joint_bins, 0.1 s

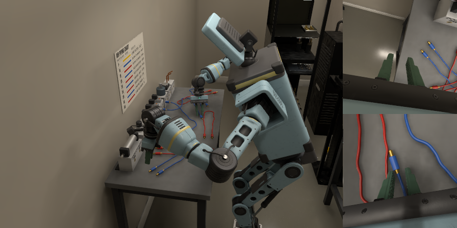R joints 98 72 -96 117 98 -61 -67, 376 -279 15, -12 41 -91, 96 27 0, 23. L joints 78 69 -35 105 77 -103 28, 486 446 187, 17 0 -99, 2 -100 0, 28. Torso joints 415. Base. Camera 148 1340 916, 22 -85 -48, -97 -23 -4

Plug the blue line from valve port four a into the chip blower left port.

128 127 128 128 128 125 123 54 128 128 128 128 128 128 128 66 128 128 128 128
